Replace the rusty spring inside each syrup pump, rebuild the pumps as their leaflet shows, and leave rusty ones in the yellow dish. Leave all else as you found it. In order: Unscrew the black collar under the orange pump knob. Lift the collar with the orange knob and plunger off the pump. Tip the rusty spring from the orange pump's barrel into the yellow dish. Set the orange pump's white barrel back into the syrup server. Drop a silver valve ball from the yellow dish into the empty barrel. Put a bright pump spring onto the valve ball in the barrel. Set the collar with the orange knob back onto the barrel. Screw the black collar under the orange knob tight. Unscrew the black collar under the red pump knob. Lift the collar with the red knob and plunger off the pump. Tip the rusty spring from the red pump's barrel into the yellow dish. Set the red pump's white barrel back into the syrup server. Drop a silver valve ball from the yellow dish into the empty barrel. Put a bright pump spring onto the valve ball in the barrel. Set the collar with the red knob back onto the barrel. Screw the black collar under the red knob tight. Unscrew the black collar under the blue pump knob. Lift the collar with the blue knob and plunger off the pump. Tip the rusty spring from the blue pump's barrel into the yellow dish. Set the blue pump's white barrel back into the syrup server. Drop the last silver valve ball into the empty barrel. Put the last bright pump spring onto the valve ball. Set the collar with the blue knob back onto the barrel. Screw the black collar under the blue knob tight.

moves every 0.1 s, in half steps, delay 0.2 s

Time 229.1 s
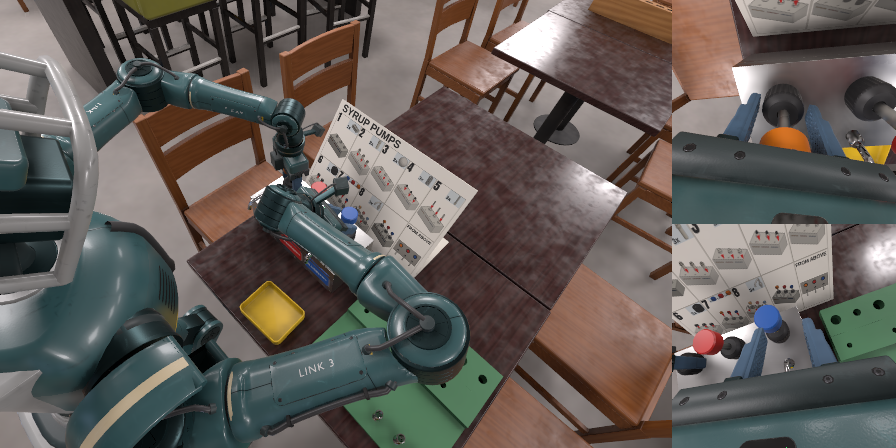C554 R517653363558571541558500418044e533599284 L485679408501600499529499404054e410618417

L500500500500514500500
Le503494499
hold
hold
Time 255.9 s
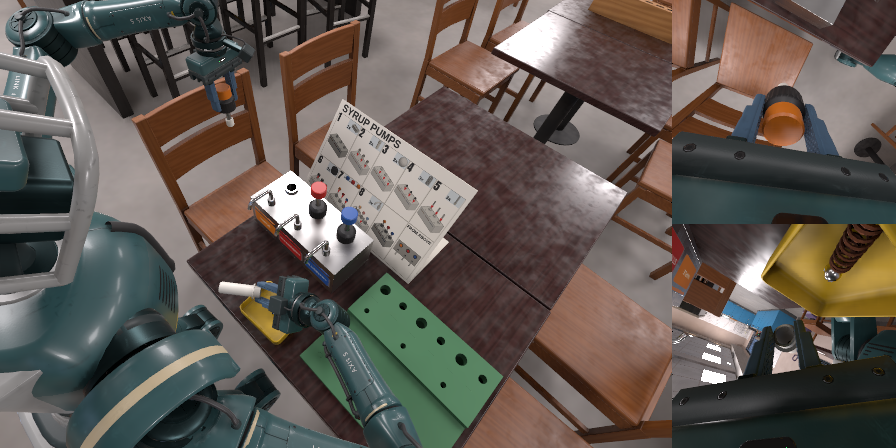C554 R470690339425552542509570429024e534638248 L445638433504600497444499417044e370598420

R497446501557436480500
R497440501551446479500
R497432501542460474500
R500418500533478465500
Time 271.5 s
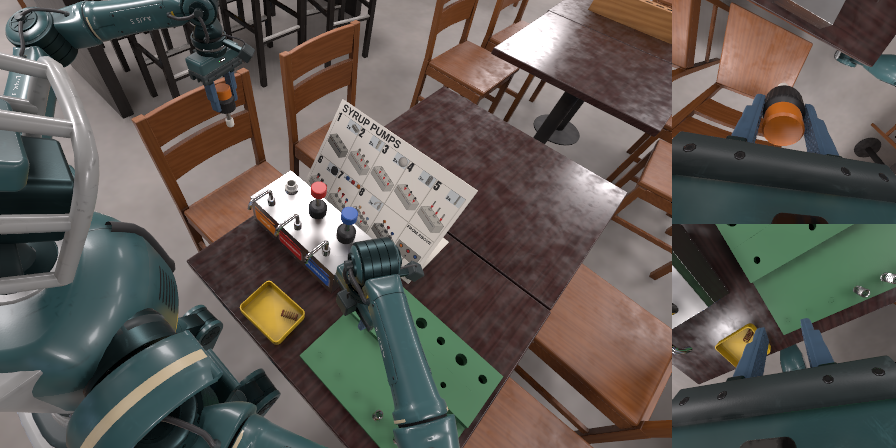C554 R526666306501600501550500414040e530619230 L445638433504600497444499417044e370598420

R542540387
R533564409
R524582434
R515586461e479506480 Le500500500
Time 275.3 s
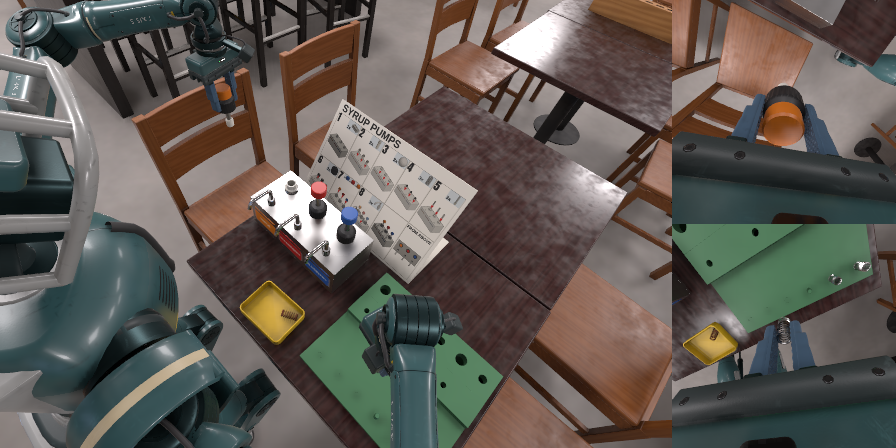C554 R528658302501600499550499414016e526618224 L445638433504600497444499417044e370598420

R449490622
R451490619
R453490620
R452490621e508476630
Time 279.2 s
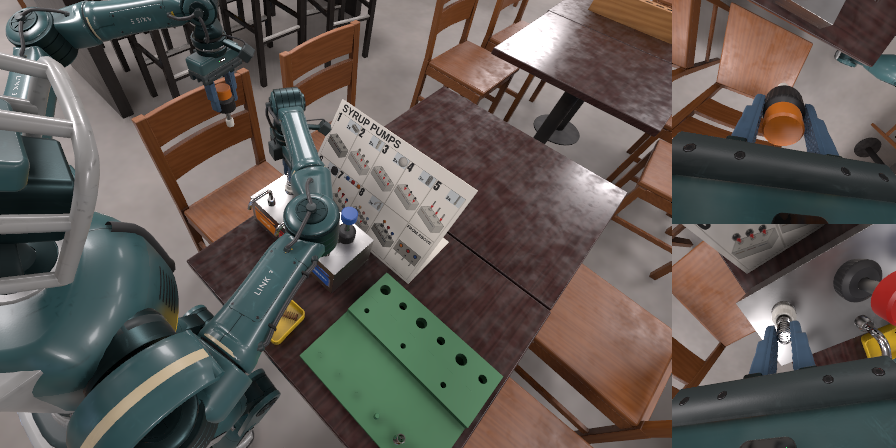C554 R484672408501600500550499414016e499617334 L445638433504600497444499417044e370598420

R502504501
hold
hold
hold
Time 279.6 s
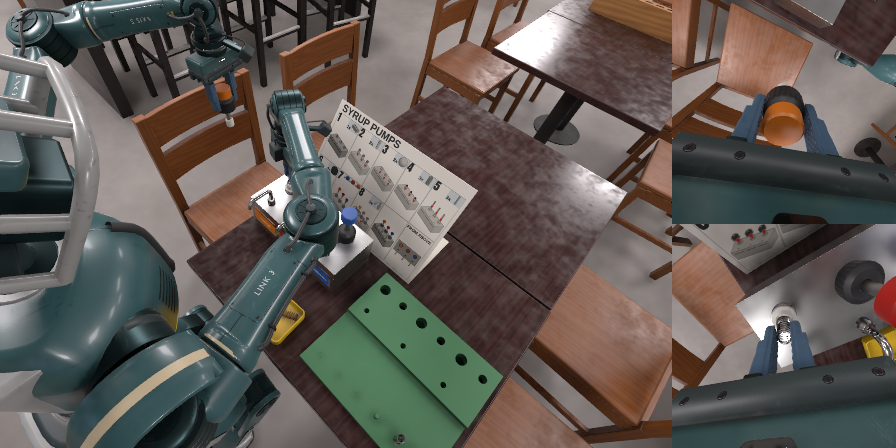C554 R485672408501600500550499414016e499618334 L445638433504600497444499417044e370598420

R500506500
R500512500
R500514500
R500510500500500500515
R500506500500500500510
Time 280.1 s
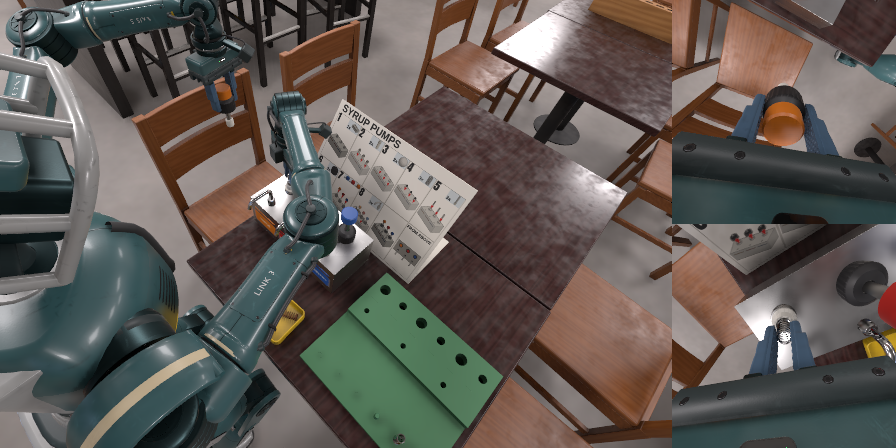C554 R485674408501600500550499414016e499619334 L445638433504600497444499417044e370598420

hold
hold
R500496500500500500518
R500486500
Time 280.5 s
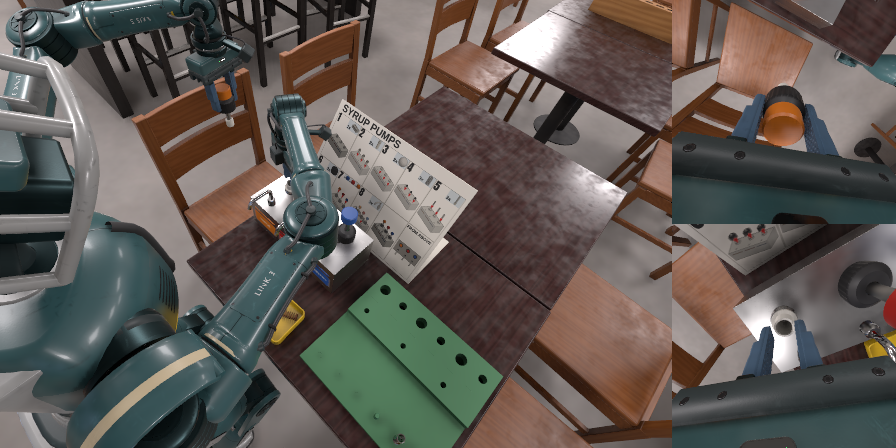C554 R485675408501600500550499414026e499619334 L445638433504600497444499417044e370598420

R500470500 L501500498
R501442498 L511500492
R503420495501500498500 L526500484
R516420477504500493500 L548502468502500501500
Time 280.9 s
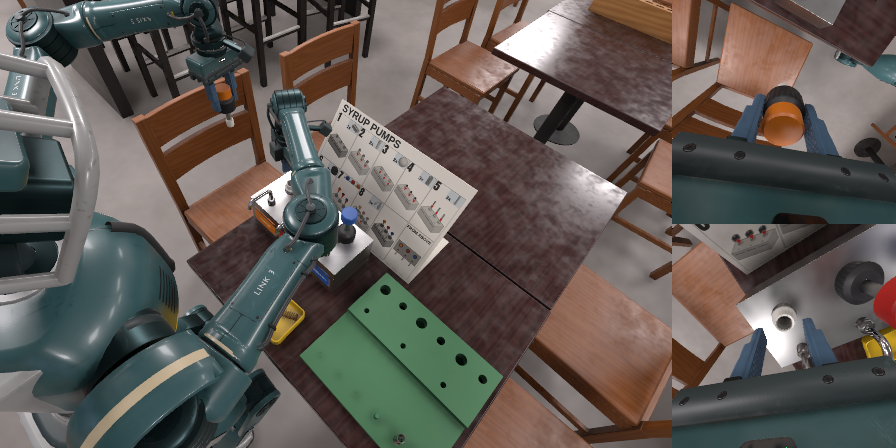C554 R485669408501600500550499414044e499616334 L446638433504600497444499417044e371598420

R532436458508498488500 L569502452
R555462436512496481500 L590500442503500504500e586476490
R567484417514496476500 L600498441
R575498406516498472500 L603504438501500503500
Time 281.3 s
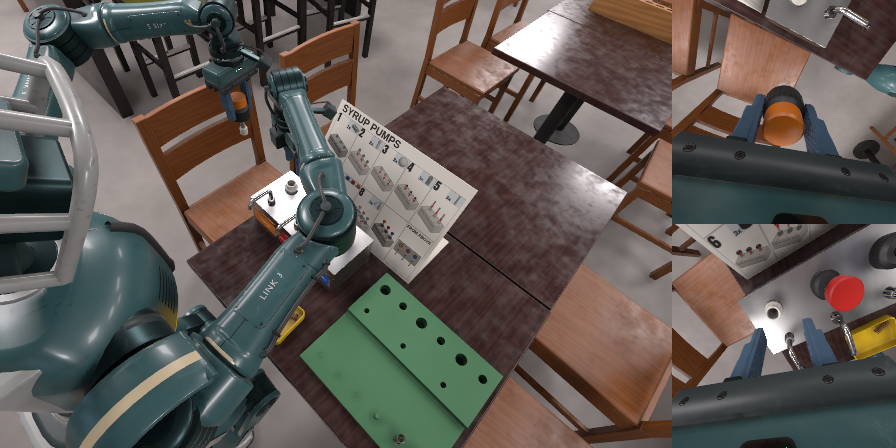C554 R493655398512599507552500414044e510607325 L463639422502600498444499417044e384595419

R576500404517498471500 L599514438502500501500
R573502405517496471500 L583534448504500502500
R573500405517496471500 L563556460
R573500405516496472500e545488384 L534570477
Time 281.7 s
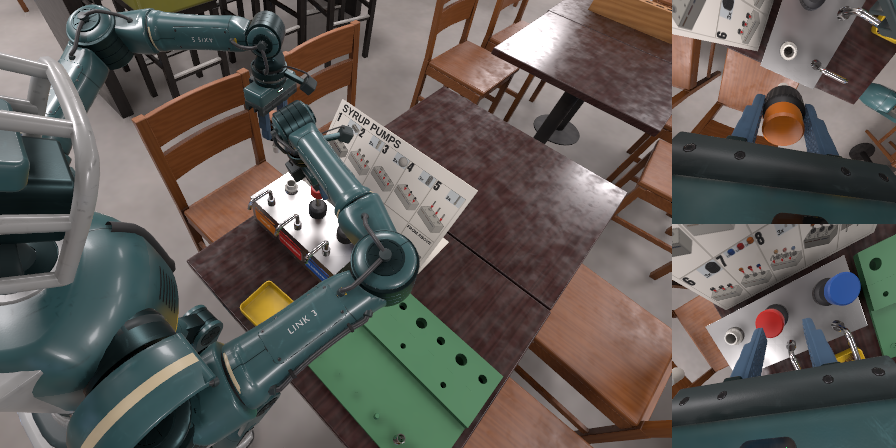C554 R507654380530593519554500416044e527604303 L480642411500600499444499417044e405593414

R573496405516496472500e536494379 L514572489
R570494406516498472500 L504554496
R568494411515498474500 L501532498
R557496423514498478500 L500514500
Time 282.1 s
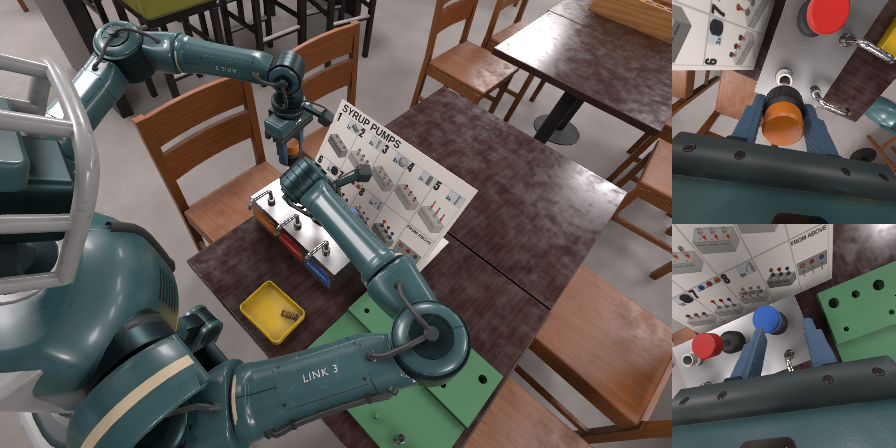C554 R523653360547582532556500417044e536603277 L485656408500600499444500417044e410599414

R542496438512498481500 L499504502
R530498459509498487500
R521502477504500493500
R512502490
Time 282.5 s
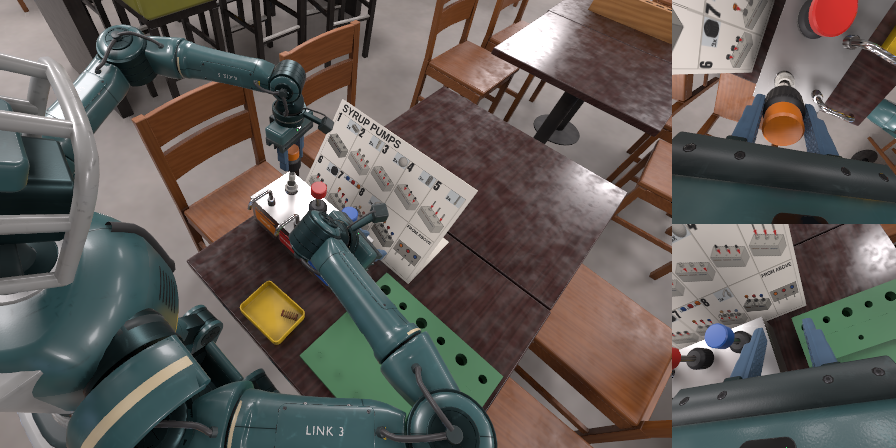C554 R533653346558571541558500418044e537607257 L485658408500600500444500417044e410600415

hold
R500500500500500500500
hold
L500500500
L498506499
L495514497
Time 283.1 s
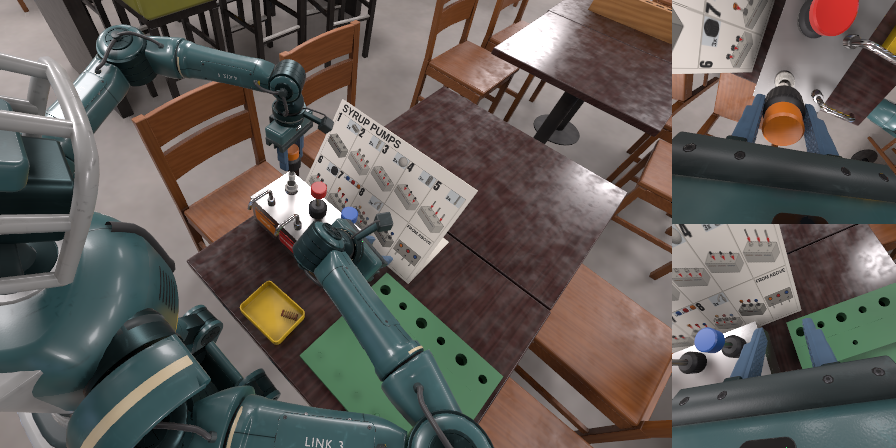C554 R534653345558570541557500418044e537608255 L485658408500600500444500417044e410600415

L495518497
L499520497
L501524498
L500528500
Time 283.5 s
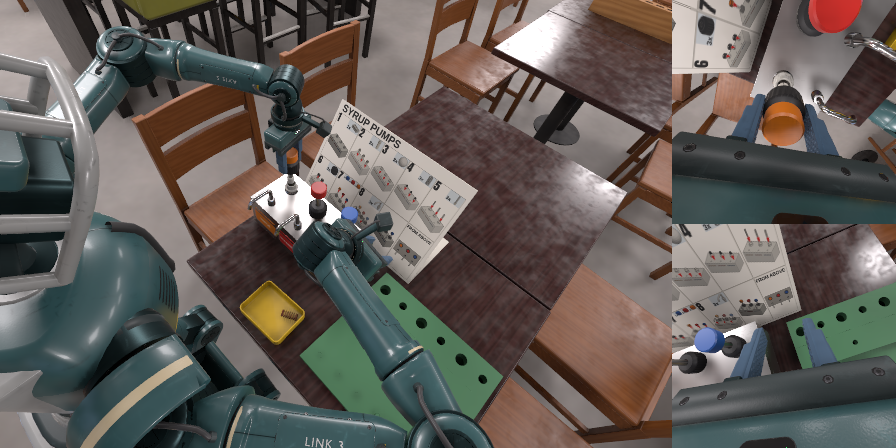C554 R534653345558570541557500418044e537608256 L485662407500600499444500417044e410602415

L500524500
L500520500
L501512498
hold
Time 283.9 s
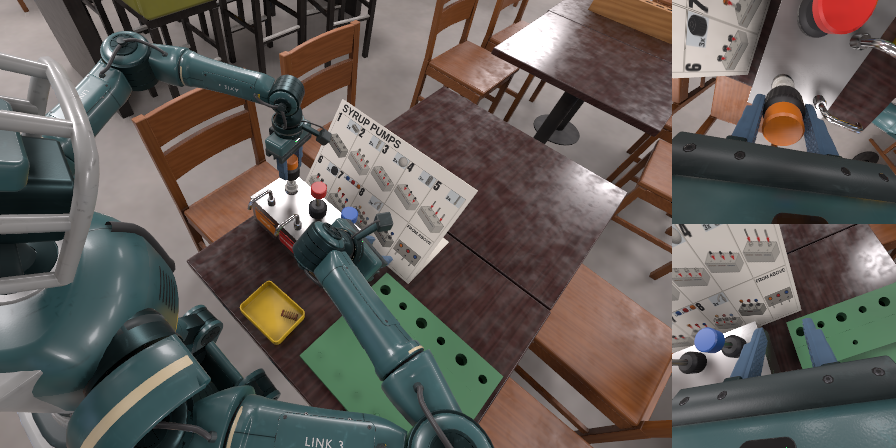C554 R534653345558570541557500418044e537608256 L485667407500600500444500417044e410604416

L500498500
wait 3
L499510502
L499522502
L499536502
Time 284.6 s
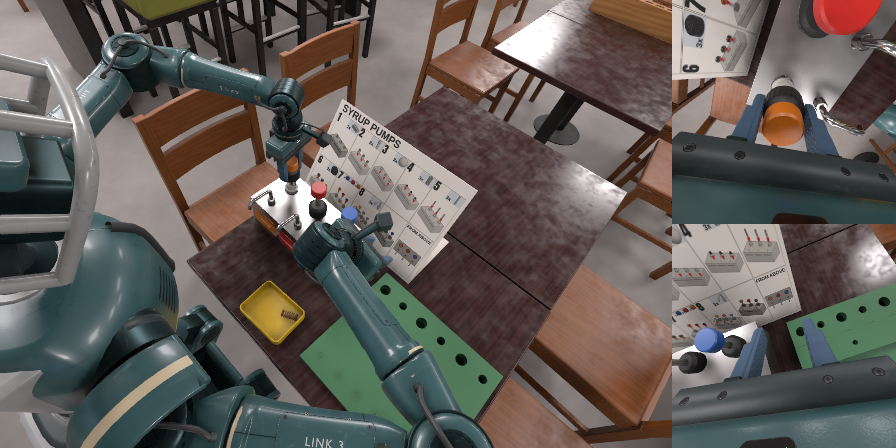C554 R534653345558570541557500418044e537608256 L485668408500600500444500417044e410605416

L501542503
L500538500
L500528500
L498520499
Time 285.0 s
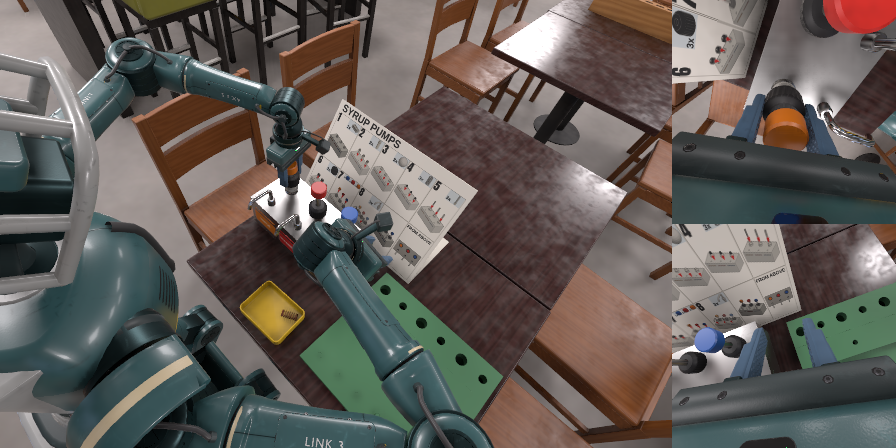C554 R534653345558570541557500418044e537608256 L485676408500600500444500417044e411608416

L500516500
hold
hold
hold
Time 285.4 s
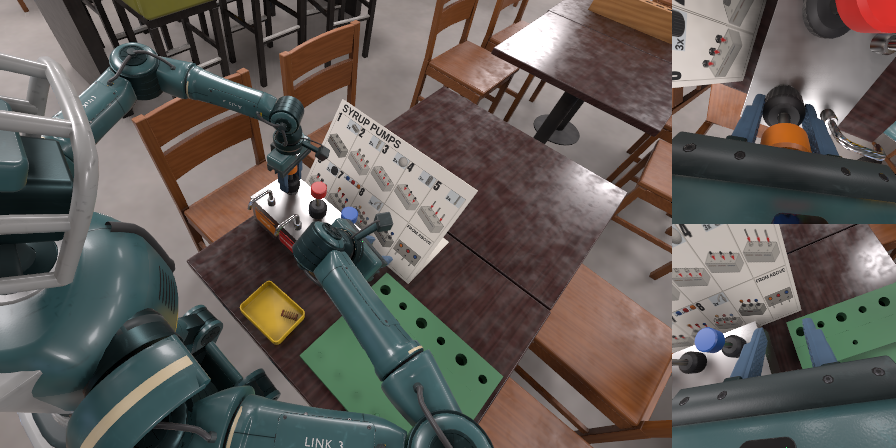C554 R534653345558570541557500418044e537608256 L485678408500600500444500417044e411610416

L501508498499520502500
L501504498502538501500
L500504500502546501500
L499502502500548500500
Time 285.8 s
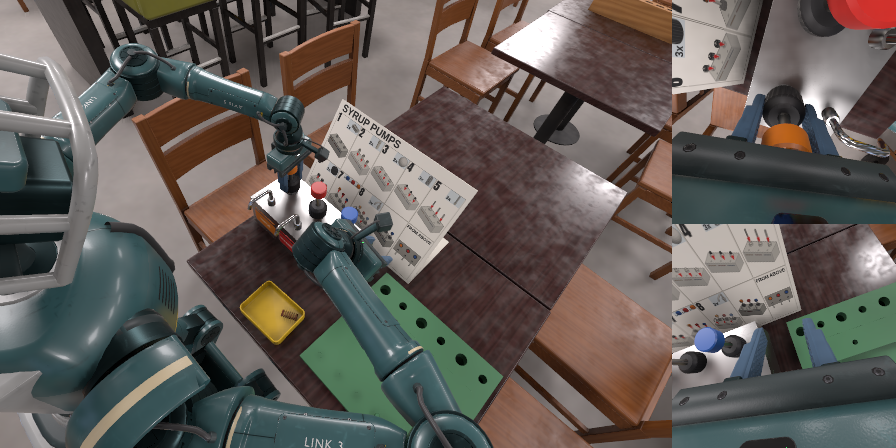C554 R534653345558571541557500418044e537608256 L485678408500600500434500425044e411610416

L499500502500548500500
L499500502500546500500e500498500
L498498499500546500500
L498498499500546500500
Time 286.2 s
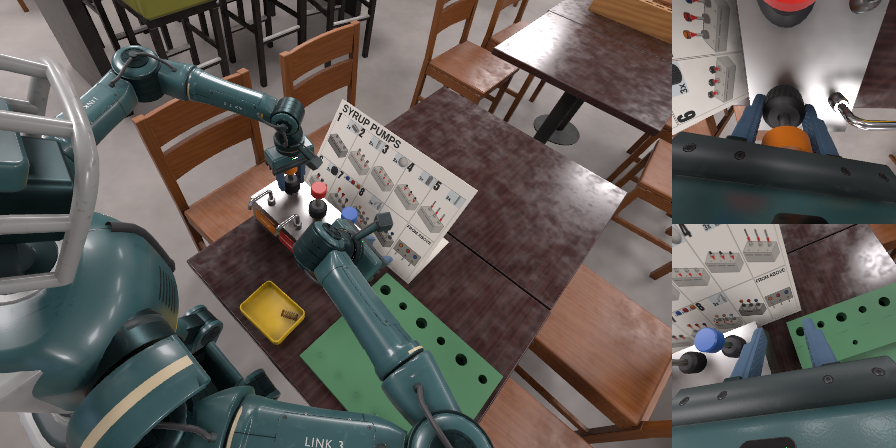C554 R534653345558570541557500418044e537608255 L485679408500600500410500457044e411611416

L498500499500546500500
L499500497500548500500
L501498498500548500500
L502498496500546500500
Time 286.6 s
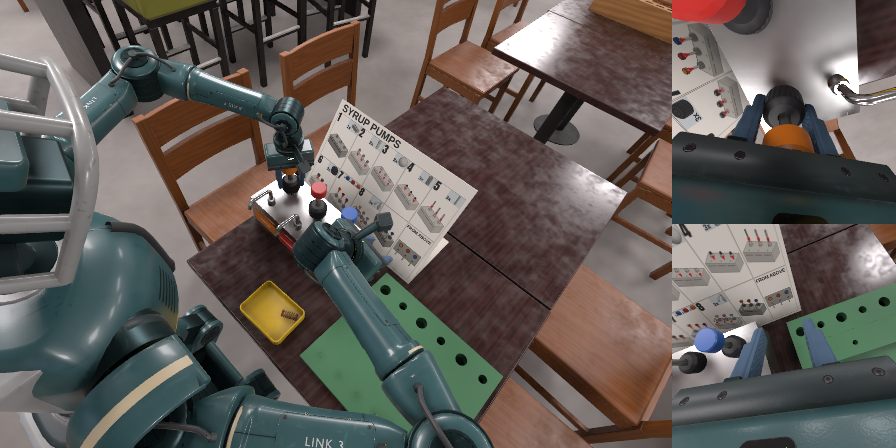C554 R534653345558570541557500418044e537608256 L485678407500600500401500486044e411611417

L503504499500546500500
L502506501500544500500
L499506502500528500500
hold
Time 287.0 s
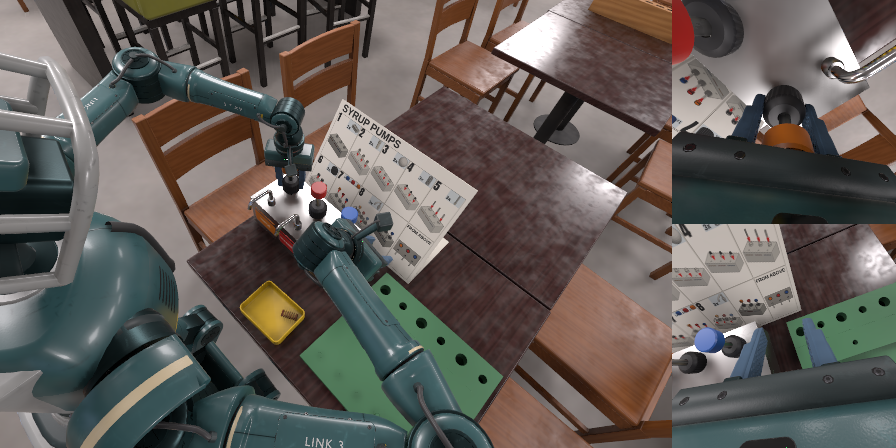C554 R534653345558570541557500418044e537608256 L485678407500600500402500520044e411612417

hold
L500504500500540500500
L498504499500582500500
L498504499499604502500
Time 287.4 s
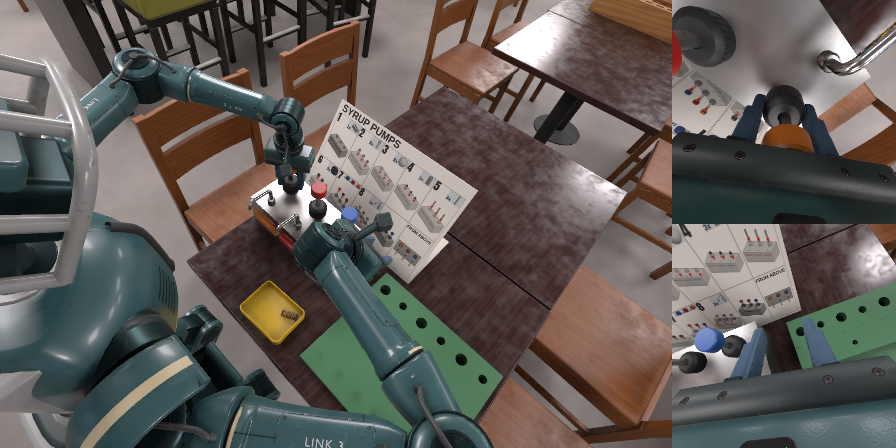C554 R534653345558570541557500418044e537608256 L485679407500600501406500534044e411612417

L500504500499610502500
L501504498500612500500e500502500
L501506498498612499500
L498504499499612502500
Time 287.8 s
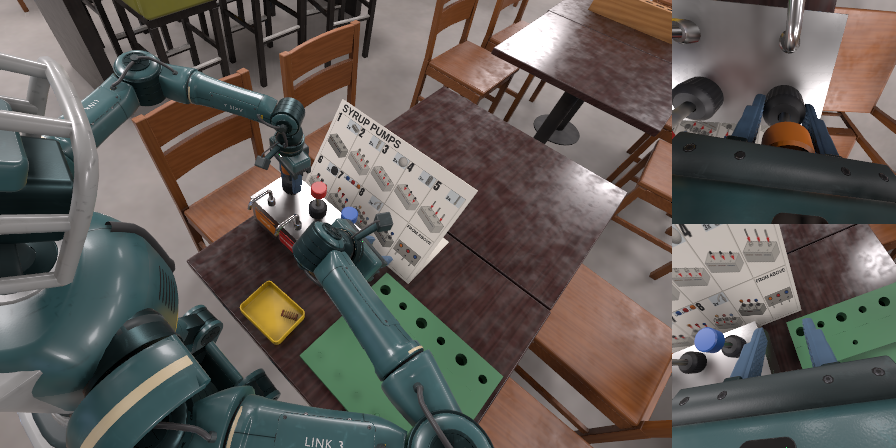C554 R534653345558570541557500418044e537608256 L485679407500600501458499591044e411613417

L498504499499612502500
L500506500499614502500
L500506500499614502500
L498506499499612502500
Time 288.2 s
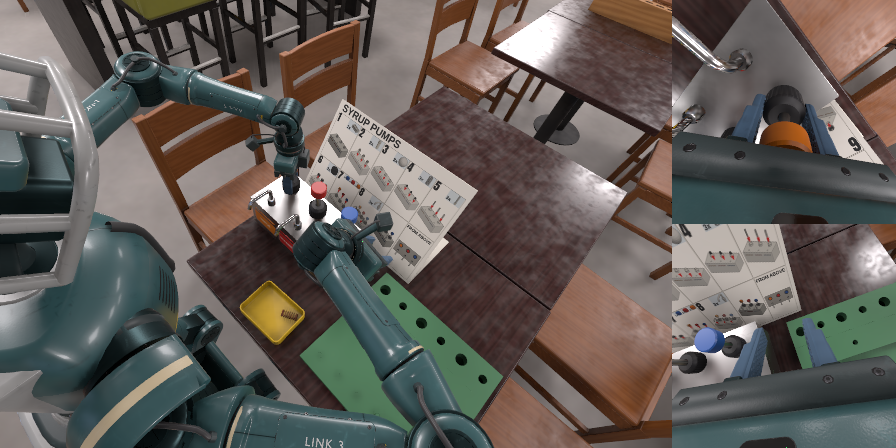C554 R534653345558570541557500418044e537608256 L484679407500600501548499588044e411615417

L497502496498612499500
L497502496498614499500e502500501
L497502496499612502500
L497502496499612502500
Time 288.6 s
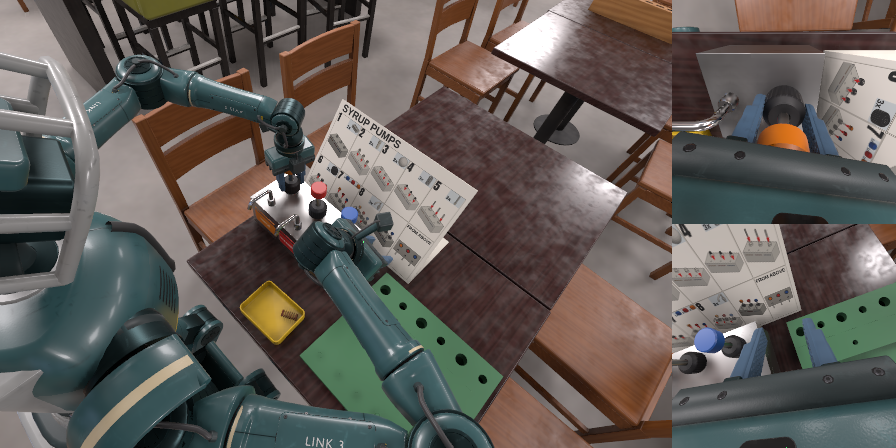C554 R534653345558570541557500418044e537608256 L484679407501600500597499524044e410616417

L497502496499612502500
L497502496499612502500
L497502496499612502500
L497502496499614502500
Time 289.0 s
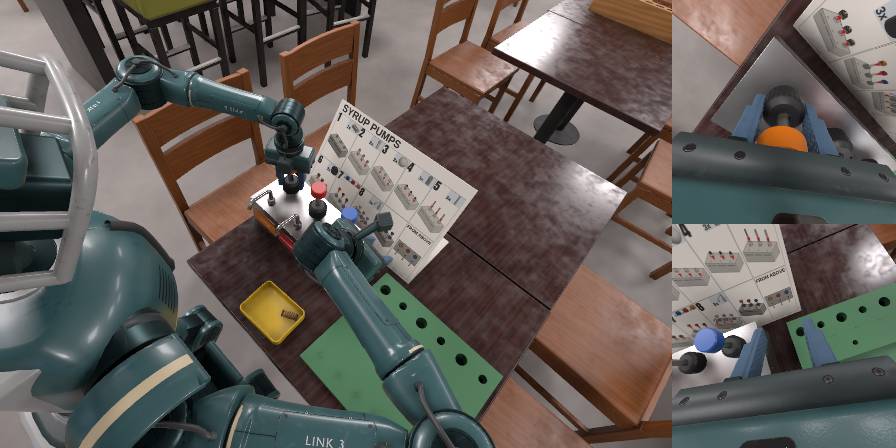C554 R534653345558571541557500418044e537608256 L484679408501600500584499445044e410617417

L497502496500610500500
L497502496500588500500
L497502496499560502514
L497502496499532502511
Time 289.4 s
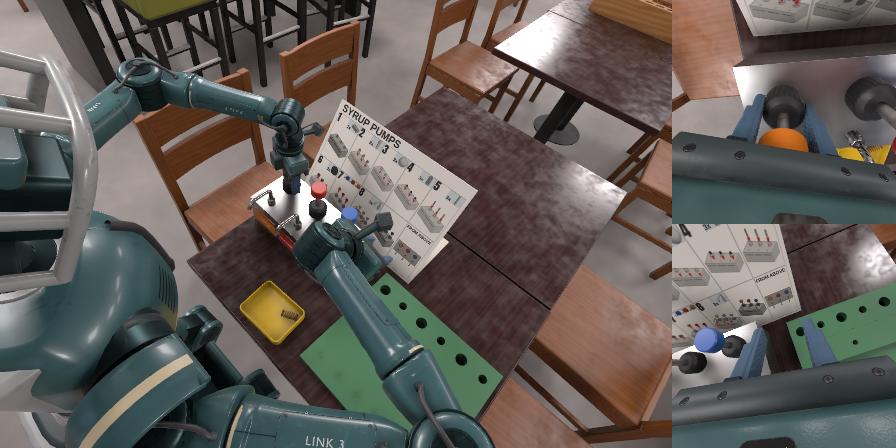C554 R534653345558571541557500418044e537608256 L484679408501600499528499404044e410618418

L498502499502512501500
hold
L502500501500492500500
L502498501500458500500
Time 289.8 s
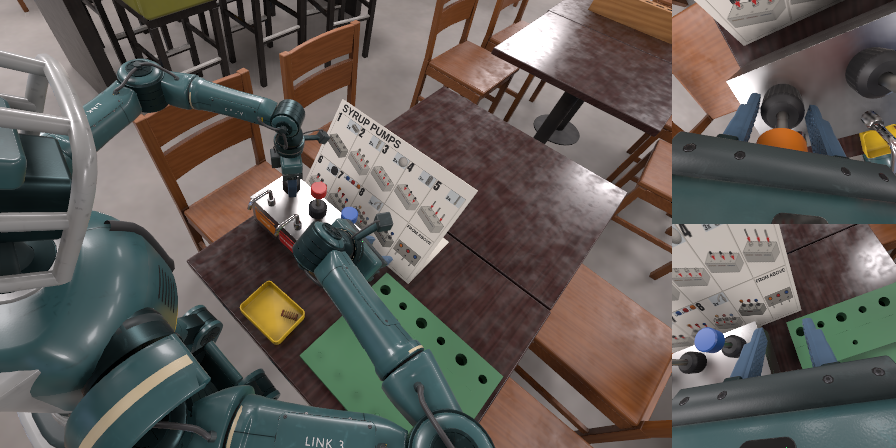C554 R534653345558570541557500418044e537608256 L484680408500600500519500402055e410618417

L500498500500420500500e496492500
L499500502501398498500
L499500502500392500500
L500498500500390500500
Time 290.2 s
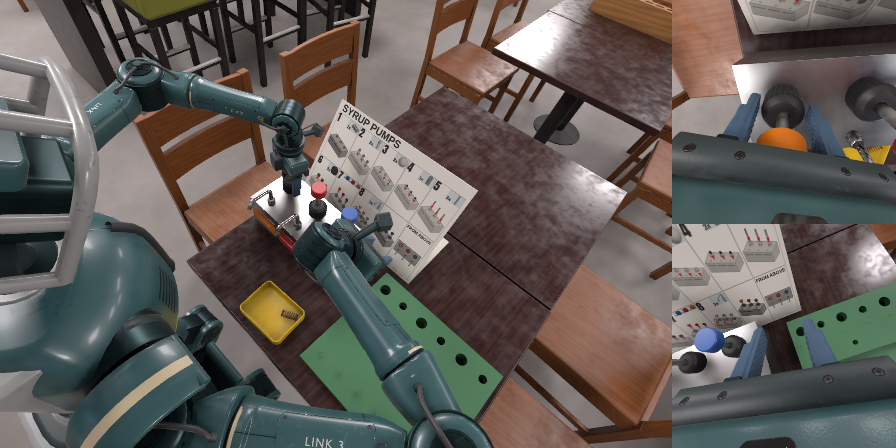C554 R534653345558571541557500418044e537609255 L484680408500600500571500429055e410617417

L501500498500388500500
L501500498500388500500
L500500500500388500500
L498500499500388500500e500492500
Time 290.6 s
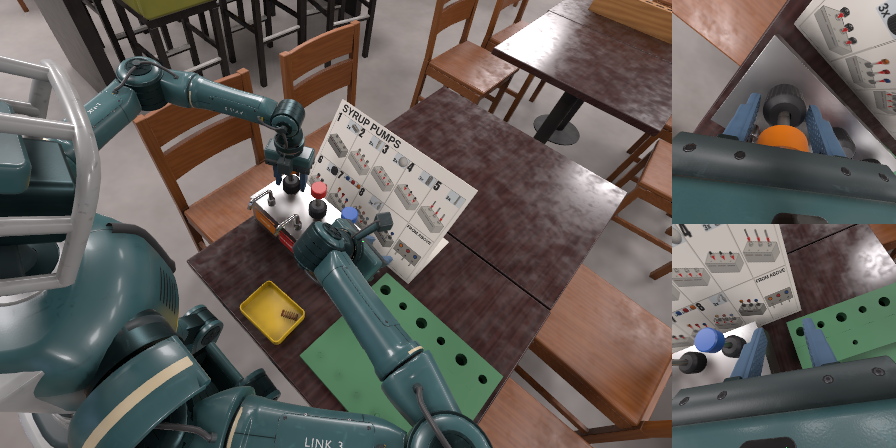C554 R534653345558570541557500418044e537608255 L484679407500600500600500504055e411617417

L498498499500388500500
L500498500500388500500
L500500500500388500500
L500500500501388498500
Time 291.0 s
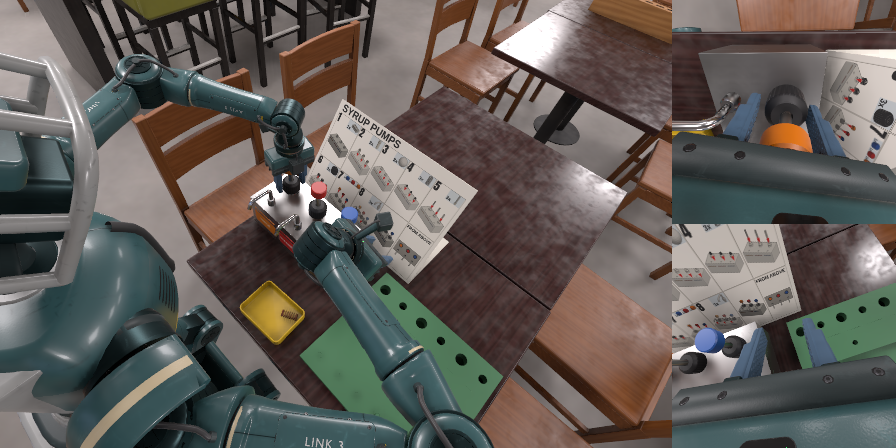C554 R534653345558570541557500418044e537608256 L484679407500600500573500569055e411616417

L500498500501388498500e503490499
L499498502500388500500
L499498502500390500500
L499500502500388500500
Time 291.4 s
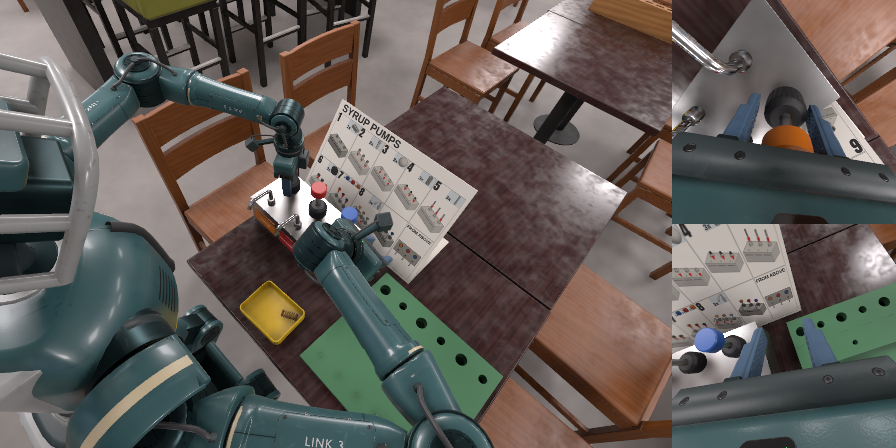C554 R534653345558570541557500418044e537608256 L484679406500600501499499600055e410614417

L500500500500388500500
L501500498500388500500
L501500498500388500500e504488497
L500500500500388500500
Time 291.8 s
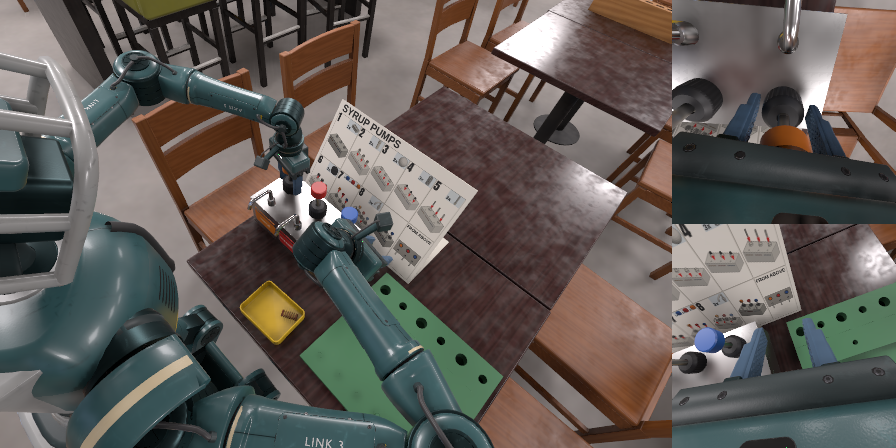C554 R534653345558570541557500418044e537608256 L485679407500600501426499567055e410613417

L500500500500388500500
L500500500500388500500
L500498500500388500500
L500498500500388500500
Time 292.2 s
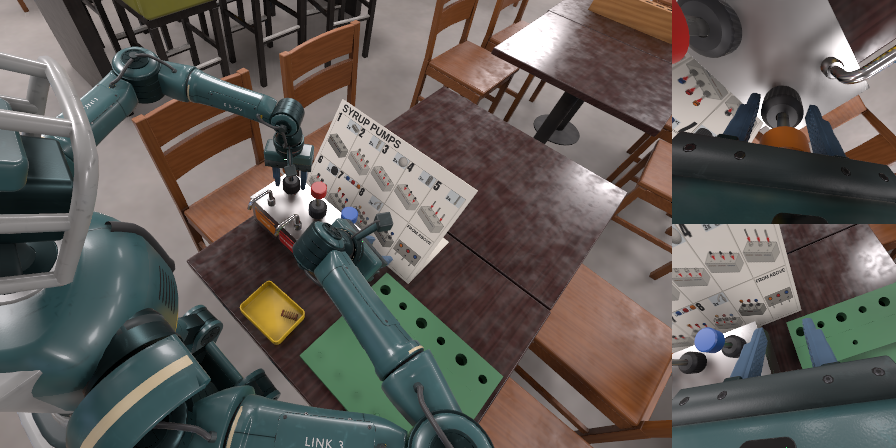C554 R534653345558570541557500418044e537608256 L485679407500600500400500491055e411611417

L500500500500394500500
L500500500500416500500
L501500498500442500479e504492497
L501500498500468500500
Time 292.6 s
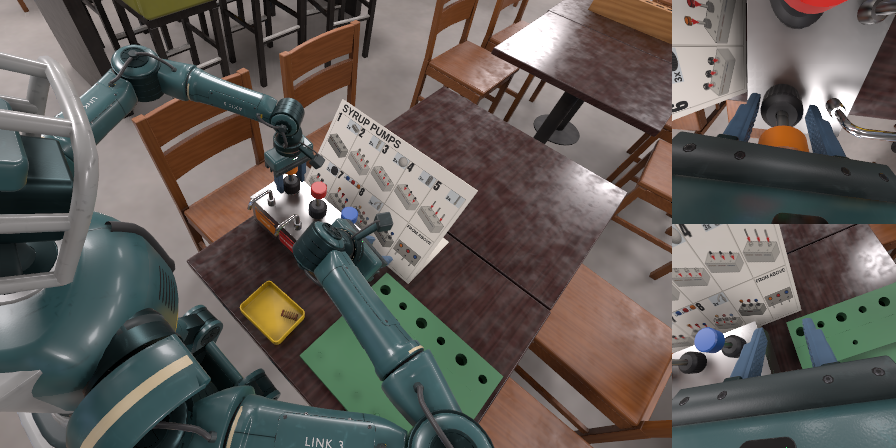C554 R534653345558570541557500418044e537608256 L485679408500600500432500426055e411610417

L501500498500488500500
hold
hold
L497500496497542501500
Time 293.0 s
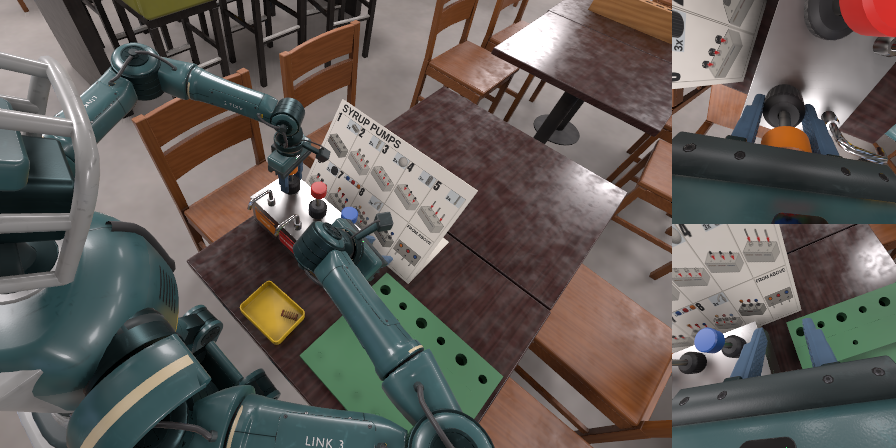C554 R534653345558571541557500418044e537608256 L485679408500600500444500417045e411609416

L497500496499584502500
L497500496499606502500
L497500496499612502500
L497500496499614502500
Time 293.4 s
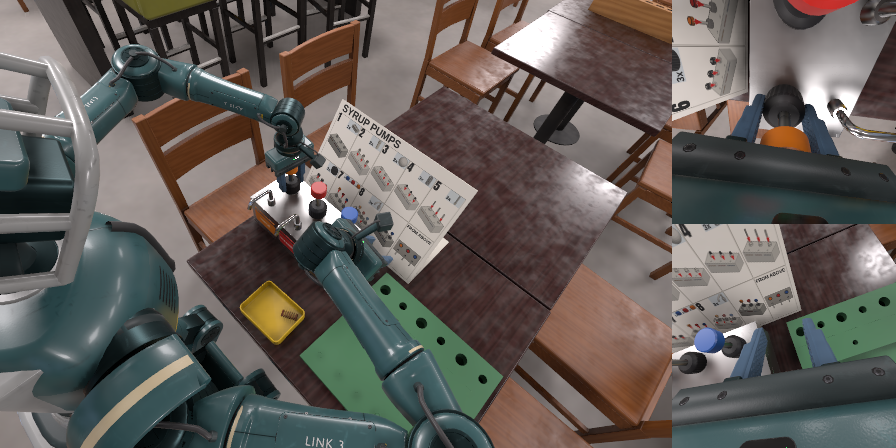C554 R534653345558571541557500418044e537608256 L485679408500600500412500452045e411611416

L497500496499614502500
L497500496499614502500e500502500
L497500496499616502500
L497500496499616502500
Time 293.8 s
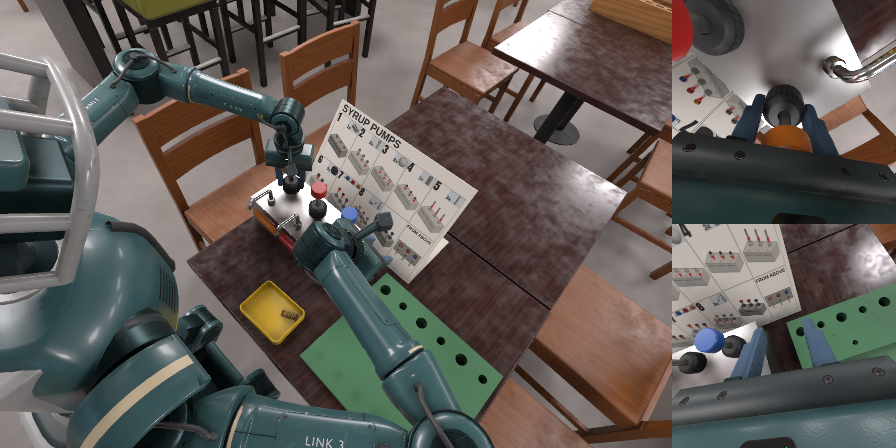C554 R534653345558571541557500418044e537608256 L485679407500600500409500541045e411612417

L496500496501616503500
L496500496502614501500
L496502496501614503500
L496502496501614503500
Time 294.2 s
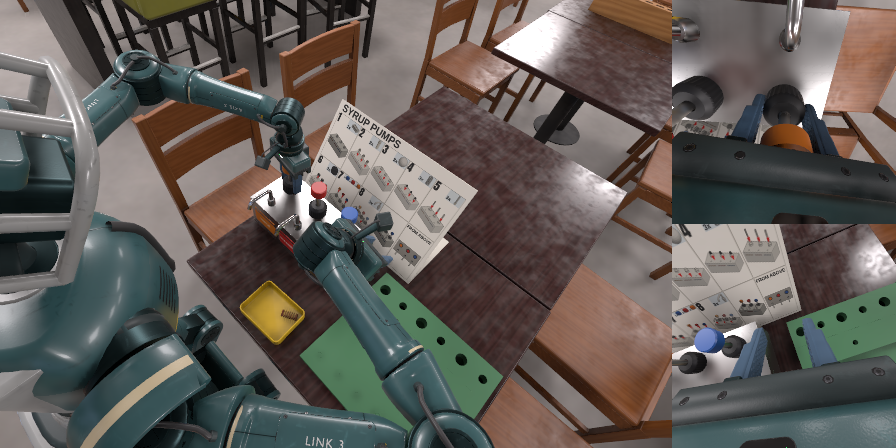C554 R534653345558571541557500418044e537608256 L485679407501600501467500595045e410614417

L496502496501616503500
L496502496501616503500
L496502496502616501500e500500500
L497502496502616501500
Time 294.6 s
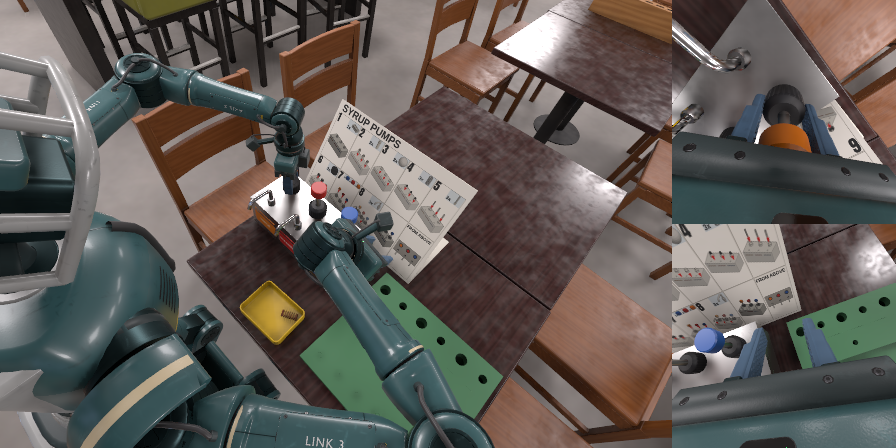C554 R534653345558571541557500418044e537608256 L484679407501600500548500588045e410615417

L497502496502614501500
L497500496502616501500
L497500496502616501500
L497500496500614500500
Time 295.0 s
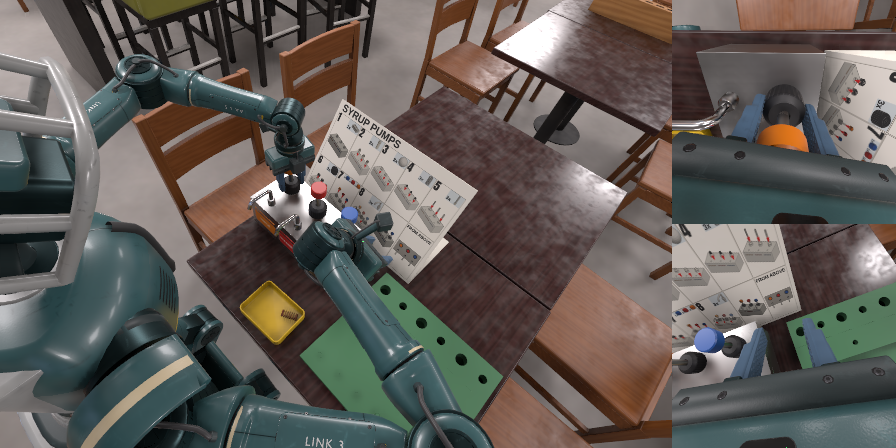C554 R534653345558571541557500418044e537608256 L484679407501600500594500535045e410616417

L497500496500616500500
L497500496500616500500e497498501
L497500496500616500500
L497500496500614500500
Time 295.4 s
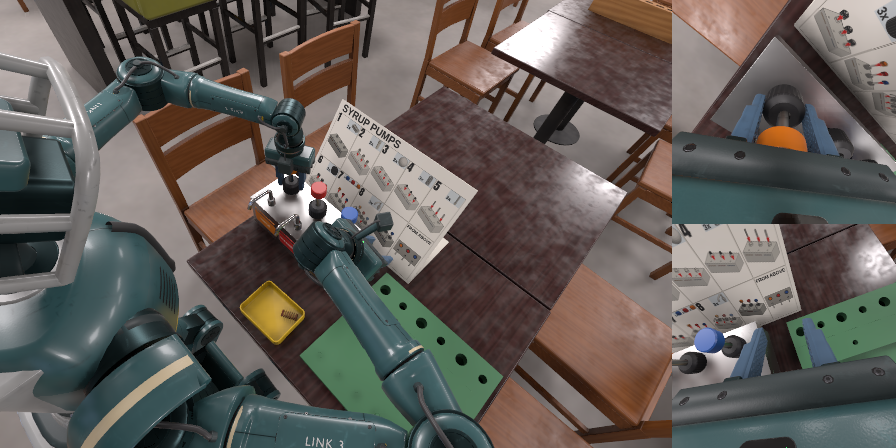C554 R534653345558570541557500418044e537608256 L484679408500600500584500446045e410617417

L497500496500610500500
L497500496499590502500
L497500496499564502514
L497500496499536502510
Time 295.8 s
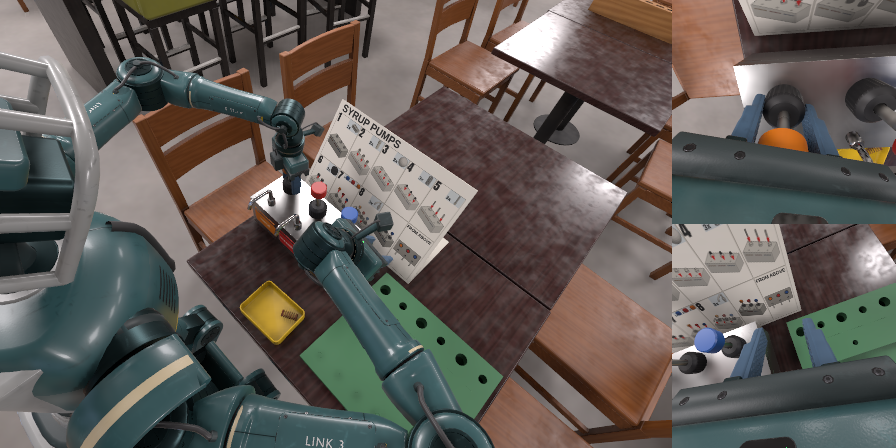C554 R534653345558571541557500418044e537608256 L484679408500600500534500406045e410617417

L498500499500514500500
hold
L500500500500494500500
L500500500500458500500
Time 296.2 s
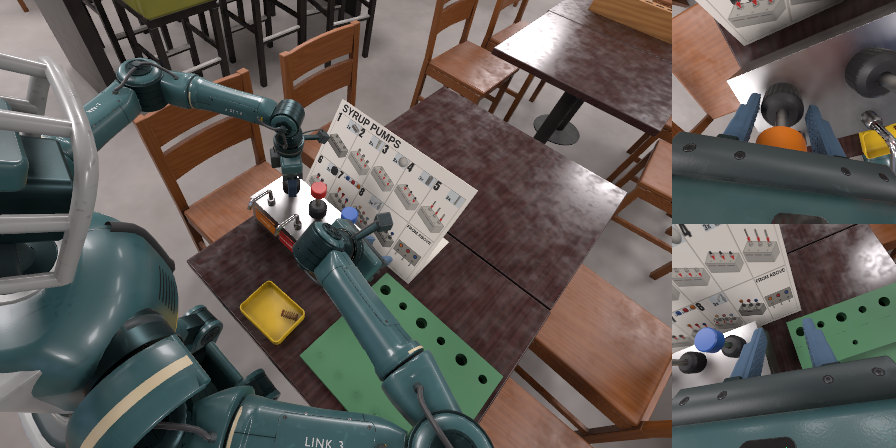C554 R534653345558570541557500418044e537608256 L484679407500600500520500402055e410618417

L499500502500420500500
L499498502500398500500
L499498502500392500500e503494499
L500500500500390500500
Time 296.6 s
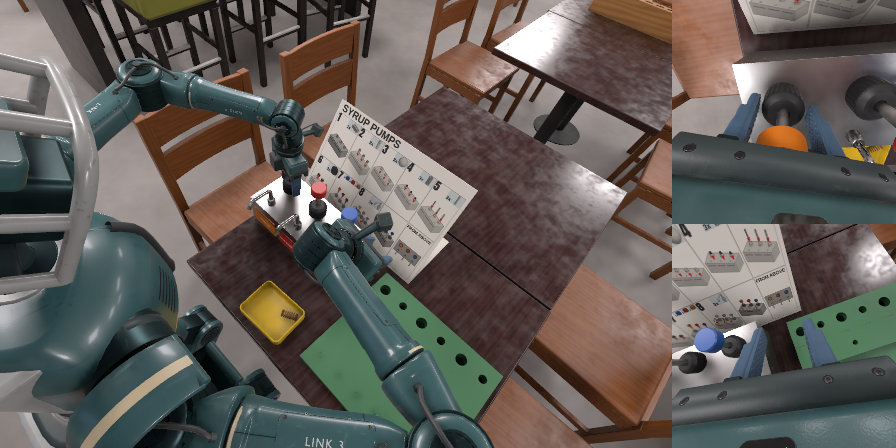C554 R534653345558570541557500418044e537608256 L484679407500600500571500429055e410618417

L500500500500388500500
L501500498498388499500
L500498500500388500500e498488499
L500500500500388500500
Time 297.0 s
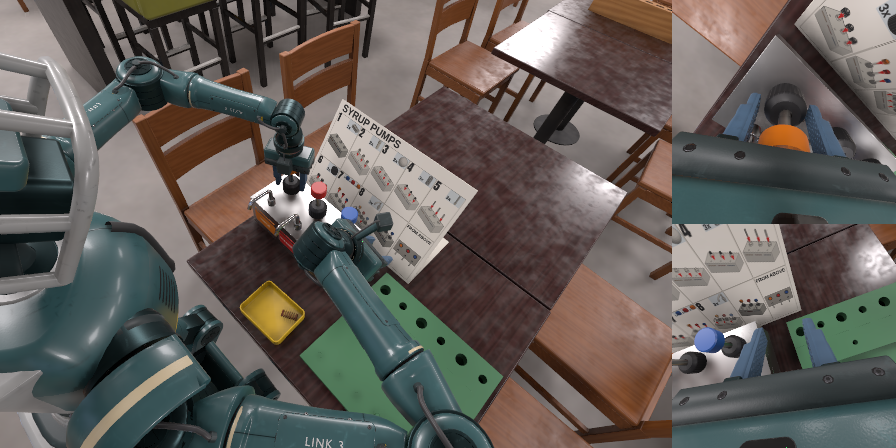C554 R534653345558570541557500418044e537608256 L484679407500600500600500503055e410617417

L502498501500388500500
L500498500500388500500
L500498500500388500500
L501500498500388500500
